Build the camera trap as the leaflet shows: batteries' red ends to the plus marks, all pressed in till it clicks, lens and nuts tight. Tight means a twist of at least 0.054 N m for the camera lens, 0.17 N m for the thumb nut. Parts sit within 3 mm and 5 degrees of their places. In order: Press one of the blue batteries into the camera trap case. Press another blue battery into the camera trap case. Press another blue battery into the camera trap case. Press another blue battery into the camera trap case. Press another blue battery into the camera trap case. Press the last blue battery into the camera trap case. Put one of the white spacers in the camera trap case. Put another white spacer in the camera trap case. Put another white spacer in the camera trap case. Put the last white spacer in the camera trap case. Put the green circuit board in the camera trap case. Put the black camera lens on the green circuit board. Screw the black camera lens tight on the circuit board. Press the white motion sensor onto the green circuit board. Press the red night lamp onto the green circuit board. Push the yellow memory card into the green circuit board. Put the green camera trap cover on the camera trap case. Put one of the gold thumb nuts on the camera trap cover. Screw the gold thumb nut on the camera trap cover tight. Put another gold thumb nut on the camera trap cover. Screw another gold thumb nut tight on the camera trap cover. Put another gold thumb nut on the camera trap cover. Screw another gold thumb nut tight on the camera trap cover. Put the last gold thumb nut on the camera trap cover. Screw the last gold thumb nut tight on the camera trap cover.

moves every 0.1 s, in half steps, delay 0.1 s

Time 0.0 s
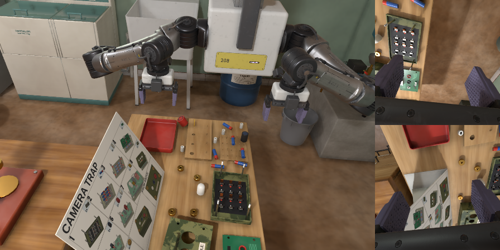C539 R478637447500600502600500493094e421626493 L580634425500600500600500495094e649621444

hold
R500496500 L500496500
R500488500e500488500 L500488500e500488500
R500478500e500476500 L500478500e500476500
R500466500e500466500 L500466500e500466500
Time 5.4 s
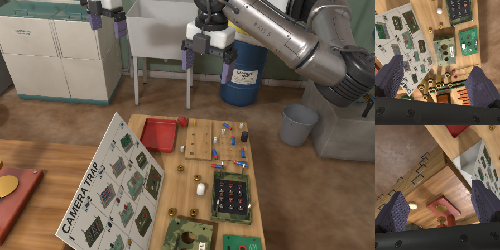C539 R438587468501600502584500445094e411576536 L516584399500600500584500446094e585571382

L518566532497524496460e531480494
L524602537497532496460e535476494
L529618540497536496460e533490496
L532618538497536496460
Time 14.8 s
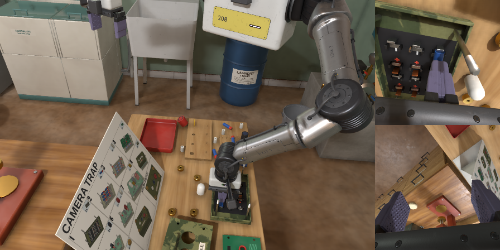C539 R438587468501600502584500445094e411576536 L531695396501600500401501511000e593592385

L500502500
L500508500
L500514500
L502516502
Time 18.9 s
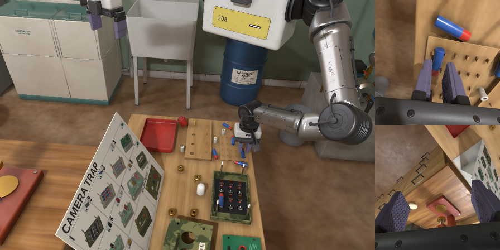C539 R438587468501600502584500445094e411576536 L558697454501600500400501507019e605613395

L500522500e509514511
hold
L502504500
hold
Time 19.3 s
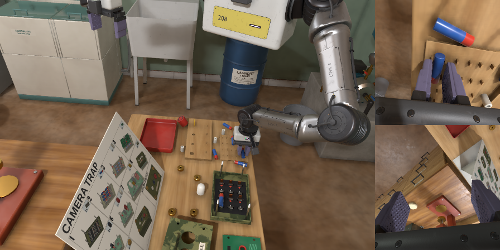C539 R438587468501600502584500445094e411576536 L558699454500600500400500507019e606615397

L502502500500500500490
hold
hold
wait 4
L500502500500500500496
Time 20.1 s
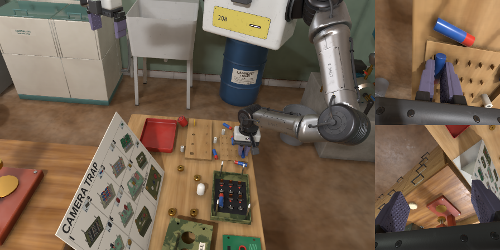C539 R438587468501600502584500445094e411576536 L558699454500600500400500507013e607615397

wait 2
L502474502
L502444502
L498420498
L494416485
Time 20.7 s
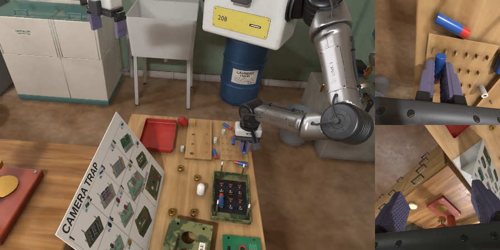C539 R438587468501600502584500445094e411576536 L558690454500600500400500507013e608611394

L483422460
L474436430500502500500
L465460403
L461480389500502500500
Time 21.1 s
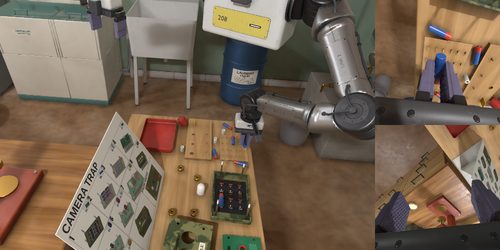C539 R438587468501600502584500445094e411576536 L554677442500600500400500508013e610598388

L459496386500504500500
L459504388
L462518399500502500500
L466532413500502500500e479486493
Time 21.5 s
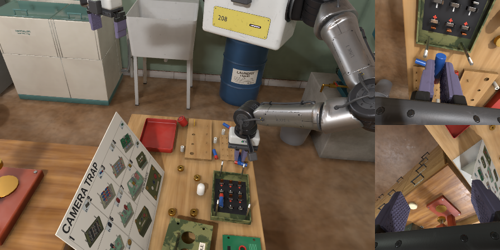C539 R438587468501600502584500445094e411576536 L545678419501600500401500510013e610590384

L477550439
L486562462
L498560486
L498548496
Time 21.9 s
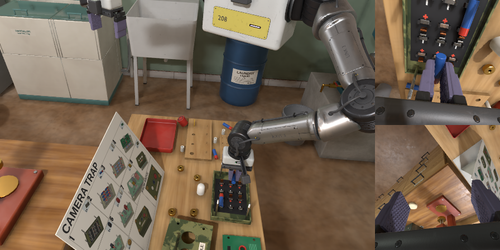C539 R438587468501600502584500445094e411576536 L542689410501600501401501511013e606593385

L500530500
L500518500
hold
hold
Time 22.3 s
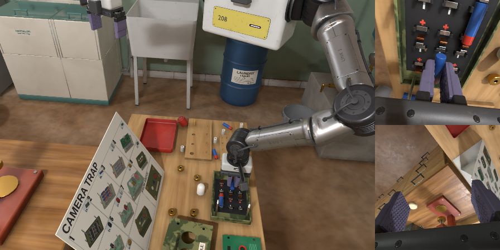C539 R438587468501600502584500445094e411576536 L542693410500600500401500511013e605596386

hold
L498512502
L496522502
L496524502
L498520500
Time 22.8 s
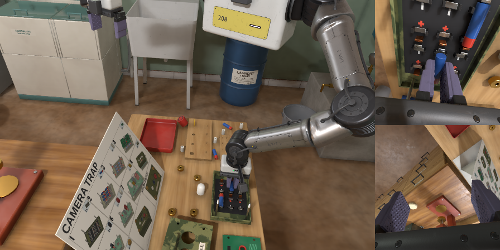C539 R438587468501600502584500445094e411576536 L541696411500600500401500511013e603598387

L500516502
L500518502
hold
hold
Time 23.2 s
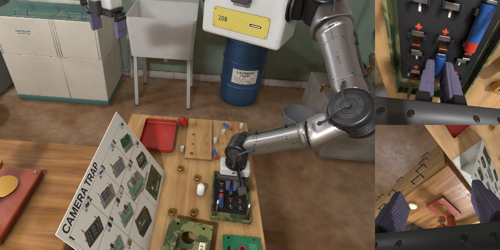C539 R438587468501600502584500445094e411576536 L541698410501600500401501511013e603599388

hold
L500506502500502500514
L500504502500502500506
L500502502
L500502502500500500500
hold
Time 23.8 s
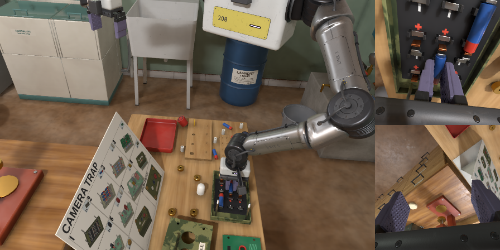C539 R438587468501600502584500445094e411576536 L541698411500600500401500511019e603599388

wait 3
L500490498
L502478496500500500481
L500480496
hold
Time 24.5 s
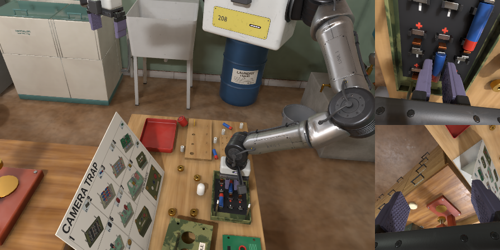C539 R438587468501600502584500445094e411576536 L541696410500600500401500511019e604597387

hold
L500500500
hold
hold
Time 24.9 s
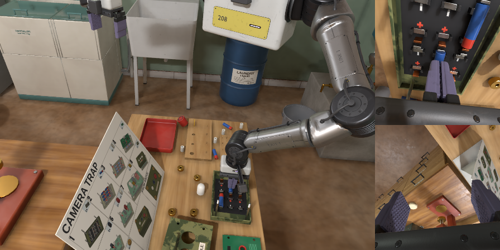C539 R438587468501600502584500445094e411576536 L541695410500600500401500511000e604597387

L500508500
L498516502
L498518502
L500514502
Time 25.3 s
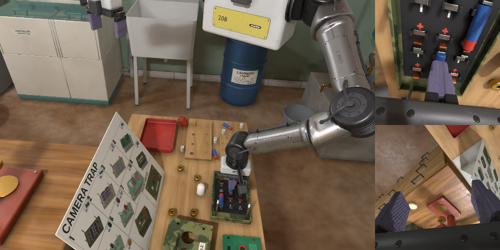C539 R438587468501600502584500445094e411576536 L541697410500600500401500511000e603598387

L500514502
hold
L500506502
L500498502
L500496502
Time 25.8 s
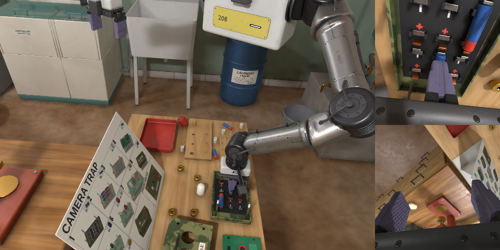C539 R438588468501600502584500445094e411576536 L541697410501600500401501511000e603598387

hold
hold
hold
L499470506
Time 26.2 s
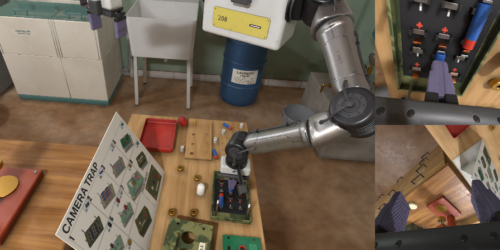C539 R438587468501600502584500445094e411576536 L541696410500600500401500511000e604598387

L500444518500500500519
L506442551e507476491
L514462588500498500500
L519476613
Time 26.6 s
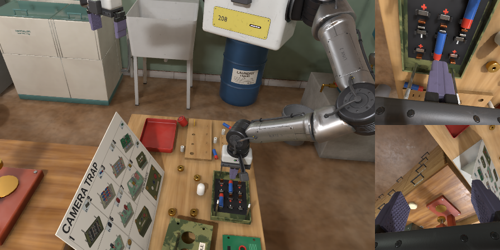C539 R438587468501600502584500445094e411576536 L542687417500600500401500511000e605594386

L522484619
L520488619500498498500
L516490619
L514488619502496500500
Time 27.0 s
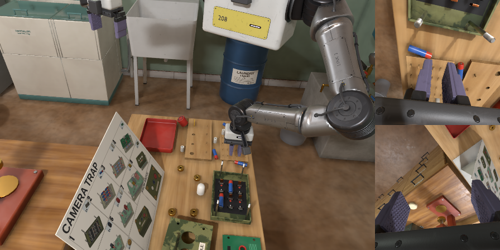C539 R438587468501600502584500445094e411576536 L547683444501600499400501509019e601604390

L518488619
L519490613500498500500
L514496602500498500500
L510508570e470544535
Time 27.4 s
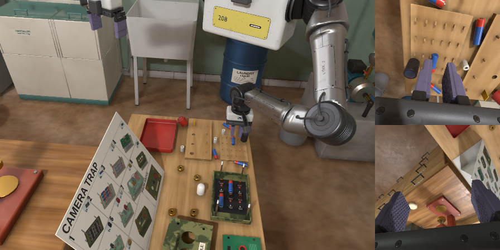C539 R438587468501600502584500445094e411576536 L550681467500600500400500507019e594617398

L508520537
L505518513
hold
hold
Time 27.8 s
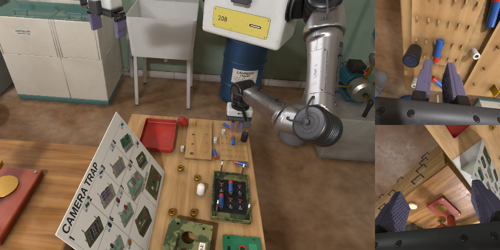C539 R438587468501600502584500445094e411576536 L551684472500600500400500507019e592620401

hold
L500518502
L497538506
L497550508
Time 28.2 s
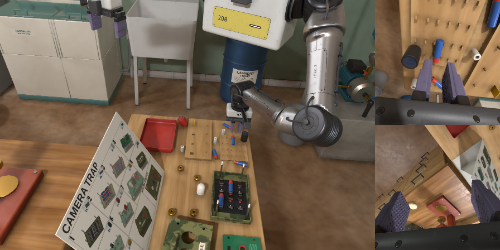C539 R438587468501600502584500445094e411576536 L551688472500600500400500507019e592622402

L498548504
L502542500
L502534500
L500528500
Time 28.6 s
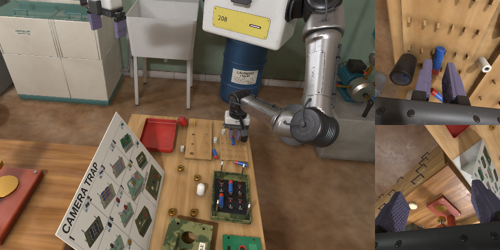C539 R438587468501600502584500445094e411576536 L551697473501600500400501507019e593625405

L498522500
hold
L500504500
L500502500500502500490
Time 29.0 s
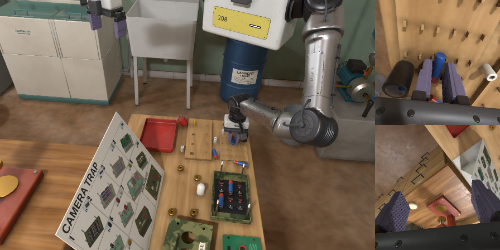C539 R438587468501600502584500445094e411576536 L551699473500600500400500507019e593626406

hold
L500502500500500500500
hold
hold
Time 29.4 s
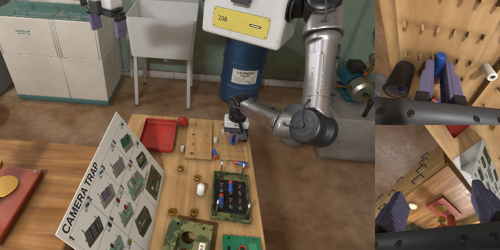C539 R438587468501600502584500445094e411576536 L551699473501600500400501507013e593626406

hold
L498502500500500500496
L498502500500500500504
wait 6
L500474498
L499448488
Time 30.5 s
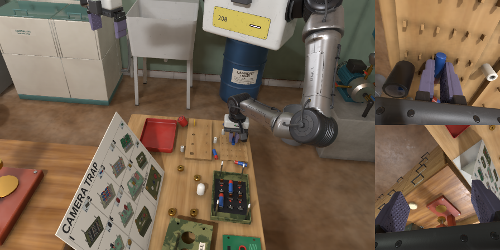C539 R438587468501600502584500445094e411576536 L551698473500600500400500507013e593625405

L494456447
L489482404500502500500
L485496377
L483496373e528424449
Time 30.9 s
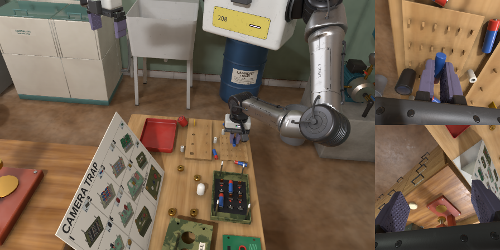C539 R438587468501600502584500445094e411576536 L549692457500600500400500508013e598614396

L481494373500502500500
L483490373
L485490371
L487490376
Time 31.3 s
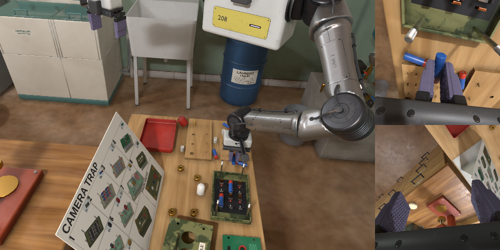C539 R438587468501600502584500445094e411576536 L545690431500600500400500509013e603600388

L483492377500502500500
L481492377
L483492377498502500500
L486494385
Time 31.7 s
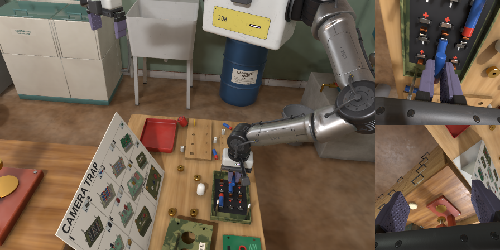C539 R438587468501600502584500445094e411576536 L542689409500600501401500510013e605593385

L489510422
L493524461e484502500
L497528492e486510502
L500518502
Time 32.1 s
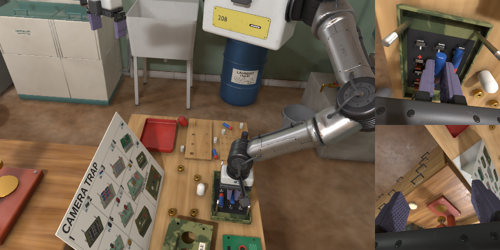C539 R438587468501600502584500445094e411576536 L539692395501600500401501511013e602590384

hold
L500502502
hold
hold
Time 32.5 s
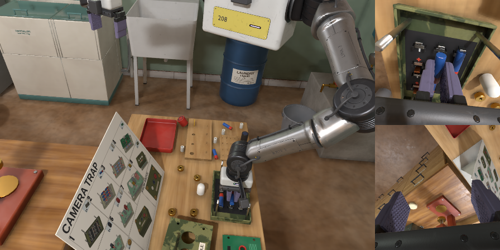C539 R438587468501600502584500445094e411576536 L539693395501600500401501511013e602591384

hold
L500512500
L500524502
L500526502
L500520502
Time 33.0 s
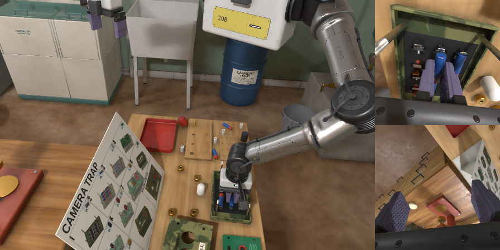C539 R438587468501600502584500445094e411576536 L539696395501600500401501511013e601594385

L500516502502502500500
L500516500
L500512500
hold
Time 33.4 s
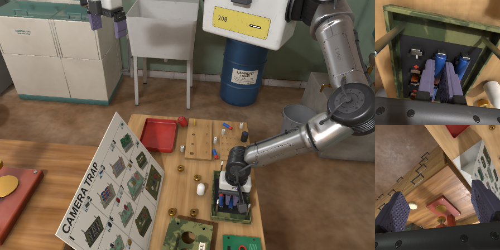C539 R438587468501600502584500445094e411576536 L539698395501600500401501511013e601595386

hold
L500506502500500500514
L500502502500500500506
hold
hold
